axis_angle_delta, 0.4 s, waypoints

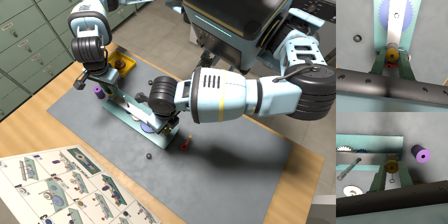R 596 -144 101, 0 0 -100, 40 -92 0, 27. L 556 122 101, 0 0 -100, -100 -4 0, 28. Base. Camera 713 291 676, -32 -32 -89, -70 72 0

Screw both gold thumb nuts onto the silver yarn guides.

right position: 0.2 0.0 -0.5; rotation: 0.18 0.06 -0.98 0.1; gripper: 2.1
left position: -0.1 0.1 -0.4; gripper: 2.0
base: 0.0 0.0 0.0
